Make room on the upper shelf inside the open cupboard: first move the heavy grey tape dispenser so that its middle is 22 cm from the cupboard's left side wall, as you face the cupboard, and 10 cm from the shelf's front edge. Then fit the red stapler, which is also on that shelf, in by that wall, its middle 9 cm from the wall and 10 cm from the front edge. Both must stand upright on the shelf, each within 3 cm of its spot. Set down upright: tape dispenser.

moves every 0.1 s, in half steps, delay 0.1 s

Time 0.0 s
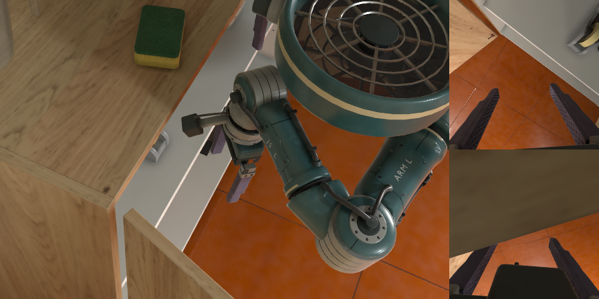C556 R550705447500600492576506565080e580665495 L528720383490599505471492595080e563670333

hold
R503500502 L500512507498504503500
R509500508 L500530519496510511500
R515500514e508492519 L499550532492516521500
R520500517e513488529 L498562543491520527500
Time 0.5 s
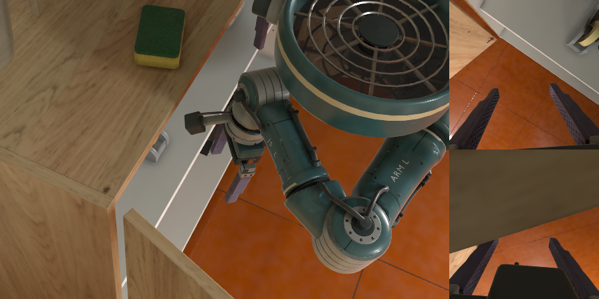C556 R551705448499600492576506565080e581665496 L528724385486599503475493597080e562672334

R524500519e515484530 L492566551491524530500
R524500519e515490530 L486562555493526531500
R524500519e514496527 L475552557496528530500
R523500516 L465542558496528530500
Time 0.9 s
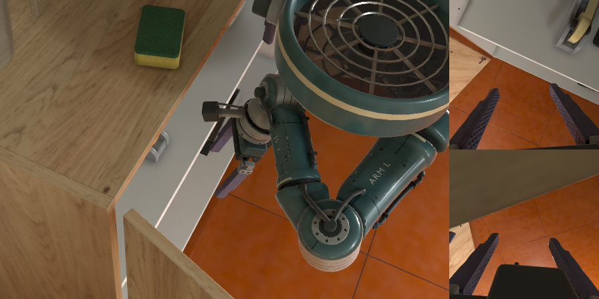C556 R556705452499600492576506565080e583663501 L526736395467594502492496600080e559683339

R522502518 L451534559499530529500
R520500517 L439524559499530529500
R517500515 L429518560501530529500
R516500512e507508511 L423514563501530529500
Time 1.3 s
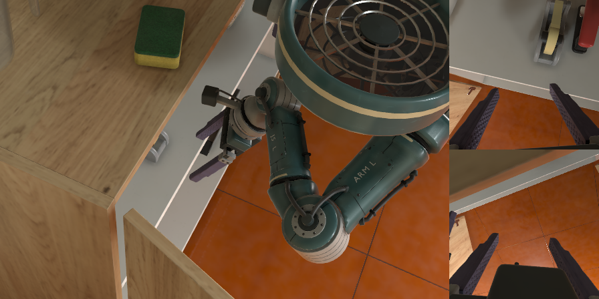C556 R560705455499600492576506565080e586663506 L516743407450586509513497599080e557693346

R514500511e507510511 L421510562504530528500
R513500510e507508511 L422510560505530526500
R511498509e505504508 L431506552504526524500
R509500508 L441506544505522519500
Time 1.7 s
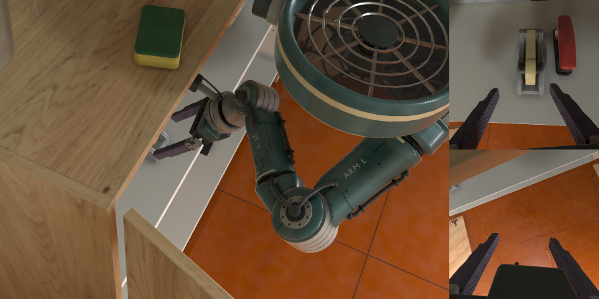C556 R563705457499600492576506565080e587664508 L501745419439576522533499594080e555698352

R506500506 L459502529503514514500
L478500513
hold
L498500499502500501500
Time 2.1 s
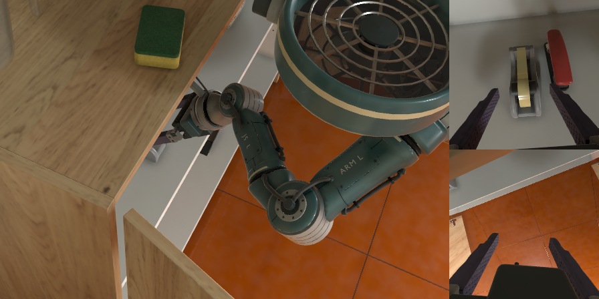C556 R564705458499600492576506565080e588665509 L495746424435571528541501591080e554700355

hold
L498500499
L496502500
L483516506
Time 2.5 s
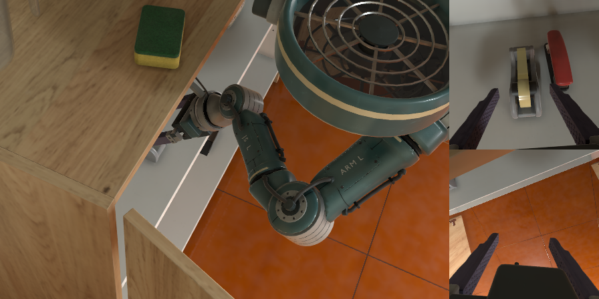C556 R564705458499600492576506565080e588665509 L495746424435570529541500591080e554700355

L470530515
L460542520
L457546521
L458544519
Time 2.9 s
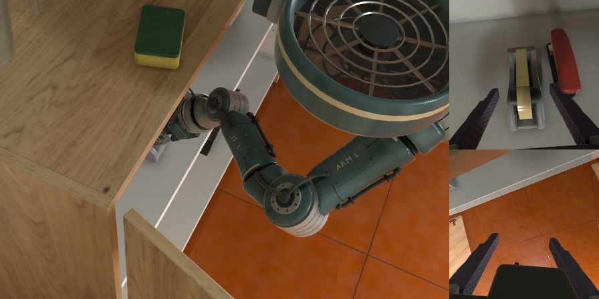C556 R564705458499600492576505565080e588665509 L489752427435571529541500591080e553702360

L463542515
L471534513
L479524511
L488512504
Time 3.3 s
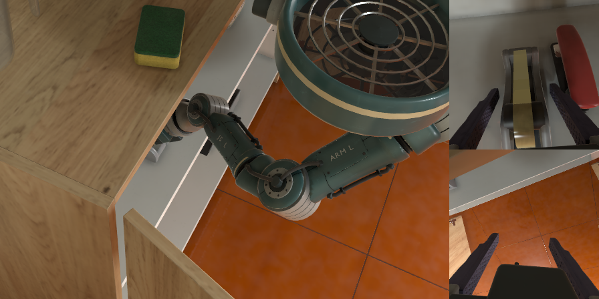C556 R564705458499600492576505565080e588665509 L482760430435571529541500591080e552704368

L495504501
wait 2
L500500500500500500460
L500500500500500500460
L500500500500500500460
hold
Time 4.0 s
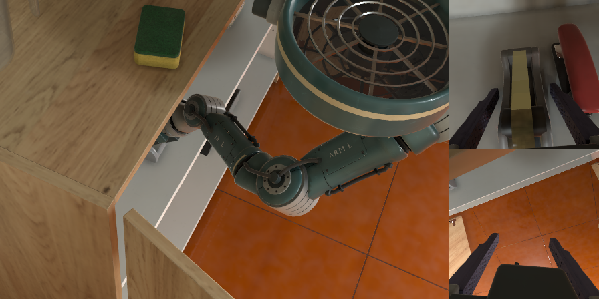C556 R564705458499600492576506565080e588665509 L481761431435570529541500591080e551705370

hold
L500500500500500500460
L500500500500500500460
L502500501500500500460
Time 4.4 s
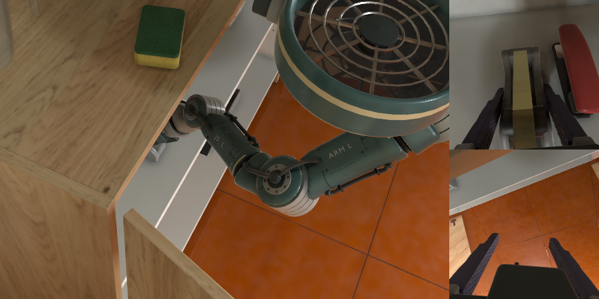C556 R564705458499600492576506565080e588665509 L481761430435570529541500591058e551705370

L502500501500500500490
L502500501500500500490
L502500501500500500490
L502492501
L503478499
L503456495
L500438488
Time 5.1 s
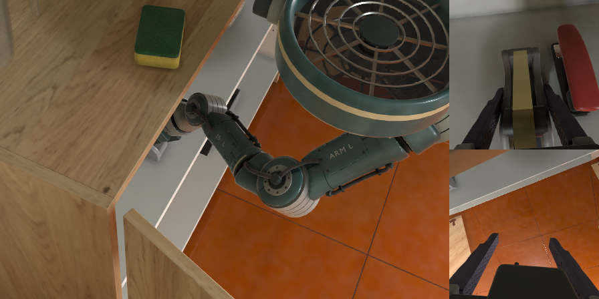C556 R564705458500600492576505565080e588665509 L482759430435571529541500591058e551704369

L500438469
R498500499 L501454444
L500476426
L500498418
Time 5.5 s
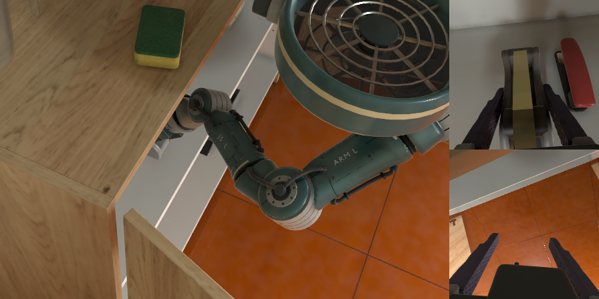C556 R564705458499600492576506565080e588665509 L482749423435571529541500591058e551700361

L498516433
L498530457
L497528477
hold
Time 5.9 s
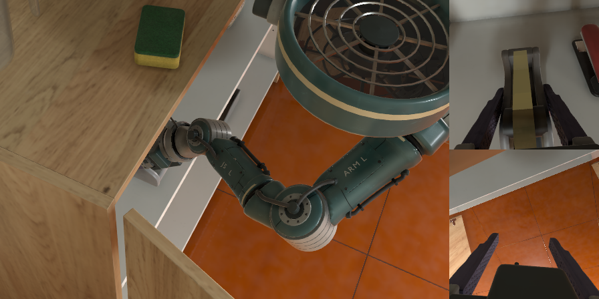C556 R564705458500600492576506565080e588665509 L482754411435570529541500591058e554697352

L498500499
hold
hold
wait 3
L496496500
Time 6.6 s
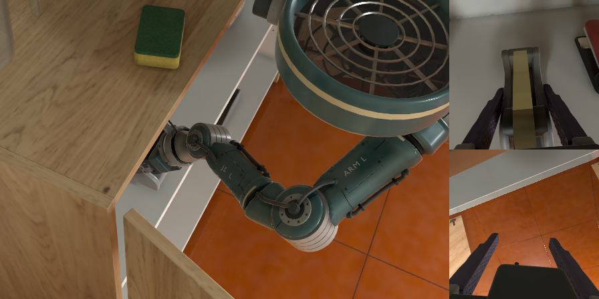C556 R564705458500600492576505565080e588665509 L482755411435571529541500591058e555697352

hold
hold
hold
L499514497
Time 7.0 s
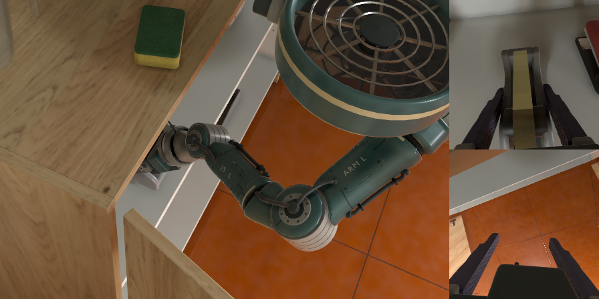C556 R564705458500600492576505565080e588665509 L482755411435570529541500591058e554697352

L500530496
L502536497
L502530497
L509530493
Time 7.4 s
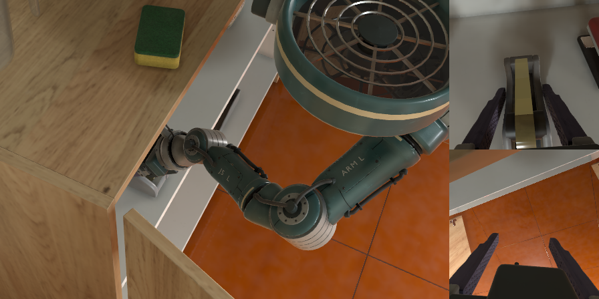C556 R563705458499600492576506565080e588665509 L480758411434569530541500591058e555699353

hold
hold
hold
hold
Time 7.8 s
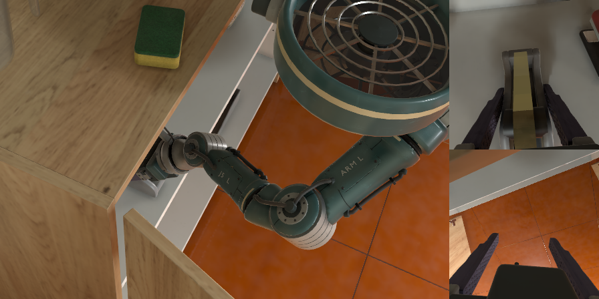C556 R564705458500600492576505565080e588665509 L482761411435570529541500591058e555700354

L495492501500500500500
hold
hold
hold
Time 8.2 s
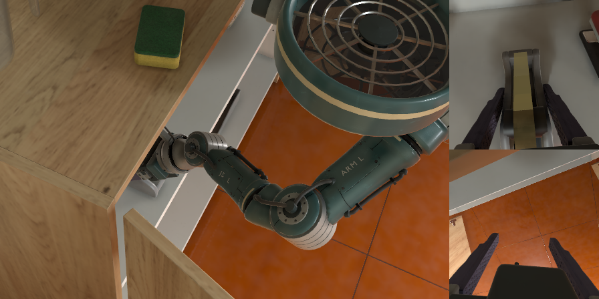C556 R564705458499600492576506565080e588665509 L482760411435570529541500591058e555700354

hold
hold
L500504500500500500522
hold
hold
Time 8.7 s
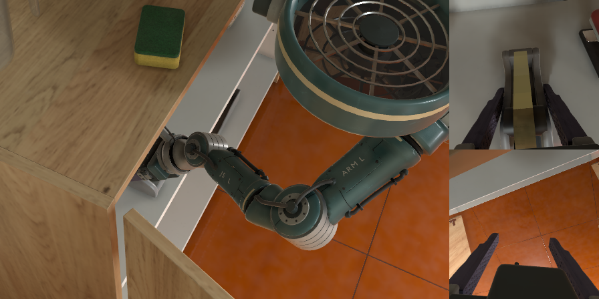C556 R564705458499600492576506565080e588665509 L482760411435570529541500591058e555699354

hold
hold
hold
L500498500
L503484499
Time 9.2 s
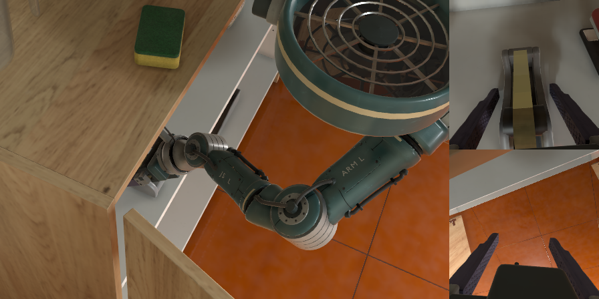C556 R564705458500600492576506565080e588665509 L482761411435570529541500591080e555700354

L505466499
L509442505
L511426521501500503500
L513428552501502505500
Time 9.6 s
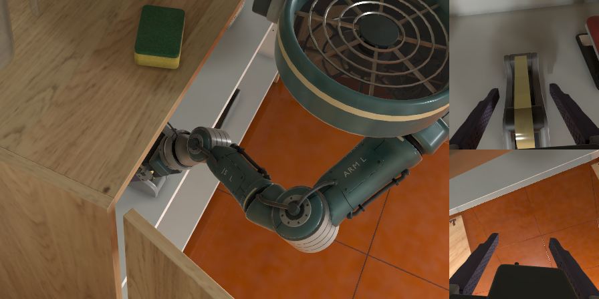C556 R564705458499600492576506565080e588665509 L483755411435570529541500591080e555697351

L518446583503502507500
L524470603503502507500
L530488609503502507500
L531500600503502507500
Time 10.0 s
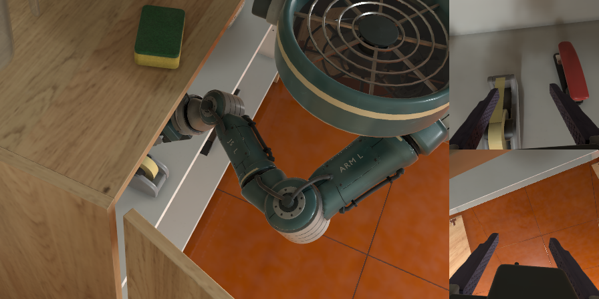C556 R564705458500600492576505565080e588665509 L486744424433567531542500591080e552698357

L527502586502502504500
L523502570502502504500
L518502555
L513502533
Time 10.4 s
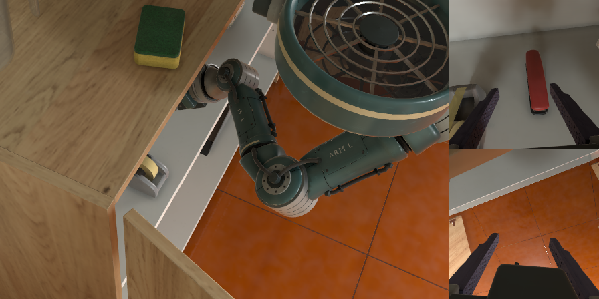C556 R564705458500600492576505565080e588665509 L492744442431565533543500590080e551704370

hold
hold
hold
L500500500
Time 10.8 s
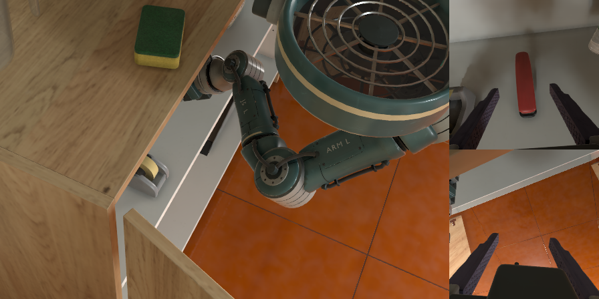C556 R564705458499600492576505565080e588665509 L493744447431564533543500590080e551705373

hold
L502502501
hold
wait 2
L486516508
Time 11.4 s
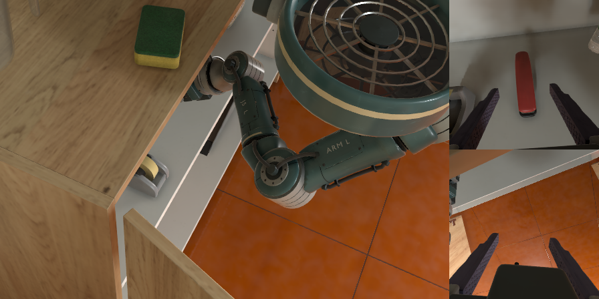C556 R564705458500600492576506565080e588665509 L494744447431564533543500590080e551705373

L470532515502498501500
L460542520
L457546521
L457548521
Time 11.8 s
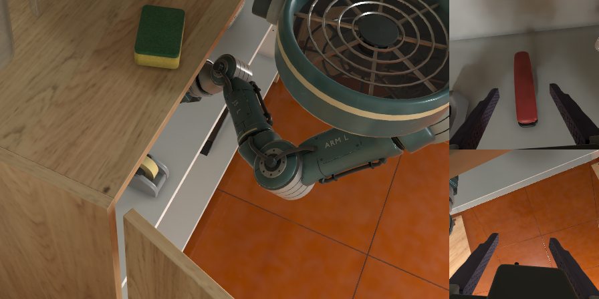C556 R564705458499600492576505565080e588665509 L488750450430564533542500591080e551706378

L460546520499498502500
L467536515
L478526510
L488514504
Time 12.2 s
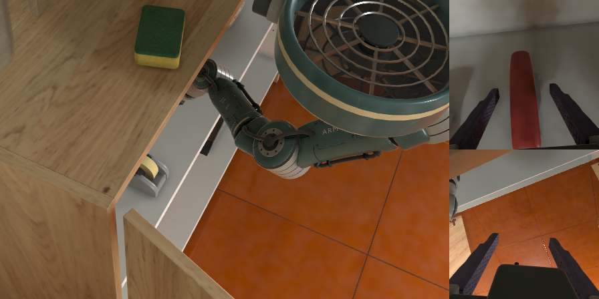C556 R564705458499600492576505565080e588665509 L481758453429563532541500591080e551706387

L495506501
hold
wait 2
L500500500500500500460
L500500500500500500460
